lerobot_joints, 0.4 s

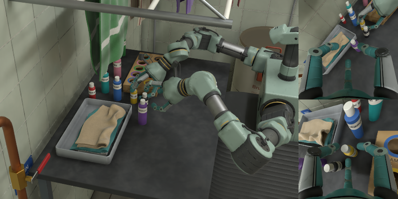R joints 98 14 -80 96 -141 80 -1, 608 96 57, 62 45 -65, -16 -73 -66, 51, tips 0 -34 146, 29 17 146, -29 16 146. L joints 148 68 -115 123 -103 65 -74, 492 265 171, 74 -36 -57, -43 -90 0, 54, tips 0 35 147, 30 -17 146, -30 -18 147. Torso joints 11. Base. Camera 225 1485 1027, 19 -80 -57, -97 -25 3
{"right_j1.pos": 98.1, "right_j2.pos": 14.1, "right_j3.pos": -79.7, "right_j4.pos": 95.7, "right_j5.pos": -141.1, "right_j6.pos": 79.8, "right_j7.pos": -1.4, "right_grip.pos": 36, "right_thumb_x.pos": 0.0, "right_thumb_y.pos": -33.5, "right_thumb_z.pos": 146.1, "right_index_x.pos": 29.0, "right_index_y.pos": 16.7, "right_index_z.pos": 146.0, "right_middle_x.pos": -28.5, "right_middle_y.pos": 16.4, "right_middle_z.pos": 145.9, "left_j1.pos": 147.7, "left_j2.pos": 68.4, "left_j3.pos": -114.9, "left_j4.pos": 122.6, "left_j5.pos": -102.9, "left_j6.pos": 65.1, "left_j7.pos": -74.4, "left_grip.pos": 38, "left_thumb_x.pos": 0.0, "left_thumb_y.pos": 35.0, "left_thumb_z.pos": 147.1, "left_index_x.pos": 30.5, "left_index_y.pos": -17.4, "left_index_z.pos": 146.3, "left_middle_x.pos": -30.1, "left_middle_y.pos": -17.8, "left_middle_z.pos": 147.0, "t1.pos": 10.8, "forward.pos": 0.0, "left.pos": 0.0, "turn_left.pos": 0.0}

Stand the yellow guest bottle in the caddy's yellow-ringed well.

{"right_j1.pos": 98.0, "right_j2.pos": 13.9, "right_j3.pos": -79.8, "right_j4.pos": 95.5, "right_j5.pos": -141.4, "right_j6.pos": 79.7, "right_j7.pos": -1.2, "right_grip.pos": 27, "right_thumb_x.pos": 0.0, "right_thumb_y.pos": -26.6, "right_thumb_z.pos": 145.4, "right_index_x.pos": 21.6, "right_index_y.pos": 12.4, "right_index_z.pos": 145.0, "right_middle_x.pos": -21.4, "right_middle_y.pos": 12.2, "right_middle_z.pos": 145.3, "left_j1.pos": 147.7, "left_j2.pos": 68.5, "left_j3.pos": -114.9, "left_j4.pos": 122.6, "left_j5.pos": -102.9, "left_j6.pos": 65.1, "left_j7.pos": -74.4, "left_grip.pos": 38, "left_thumb_x.pos": 0.0, "left_thumb_y.pos": 34.3, "left_thumb_z.pos": 147.1, "left_index_x.pos": 30.6, "left_index_y.pos": -17.4, "left_index_z.pos": 146.3, "left_middle_x.pos": -29.6, "left_middle_y.pos": -17.8, "left_middle_z.pos": 146.9, "t1.pos": 10.8, "forward.pos": -0.1, "left.pos": 0.1, "turn_left.pos": 0.0}
